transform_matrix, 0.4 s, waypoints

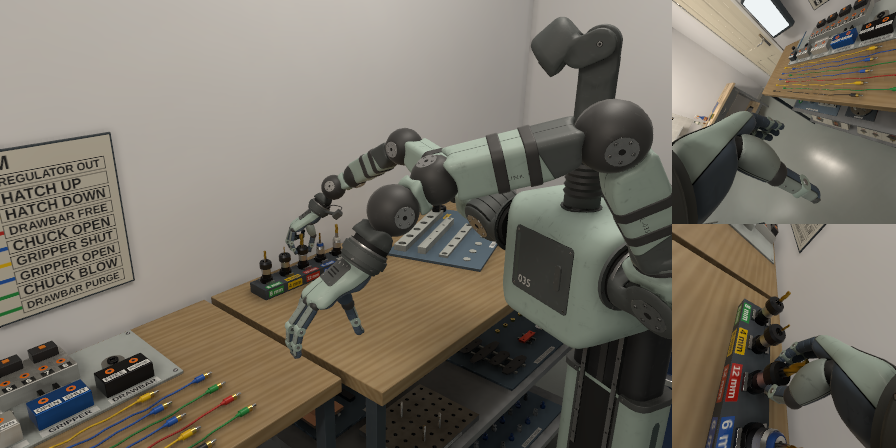R 349 -714 947, 1 1 -100, 97 -23 0, 25, tips 11 21 104, 20 59 105, 5 58 104, -9 34 52. L 570 71 1155, 0 0 -100, -100 0 0, 81, tips 13 10 103, 18 -89 104, 3 -89 105, -11 -90 102. Base. Camera 804 720 1579, -34 -87 -35, -93 37 -3
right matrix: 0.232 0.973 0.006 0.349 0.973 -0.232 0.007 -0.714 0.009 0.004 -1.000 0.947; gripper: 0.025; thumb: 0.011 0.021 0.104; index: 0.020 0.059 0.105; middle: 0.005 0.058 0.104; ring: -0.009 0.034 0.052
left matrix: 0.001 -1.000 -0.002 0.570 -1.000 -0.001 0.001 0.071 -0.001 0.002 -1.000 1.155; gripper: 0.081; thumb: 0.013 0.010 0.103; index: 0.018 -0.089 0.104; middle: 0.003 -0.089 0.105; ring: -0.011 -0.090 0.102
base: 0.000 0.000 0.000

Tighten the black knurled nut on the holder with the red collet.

right matrix: 0.910 0.414 -0.005 0.348 0.414 -0.910 0.009 -0.714 -0.001 -0.010 -1.000 0.948; gripper: 0.012; thumb: 0.015 0.027 0.103; index: 0.019 0.055 0.105; middle: 0.005 0.055 0.104; ring: -0.009 0.035 0.049
left matrix: 0.001 -1.000 -0.003 0.570 -1.000 -0.001 0.000 0.072 0.000 0.003 -1.000 1.155
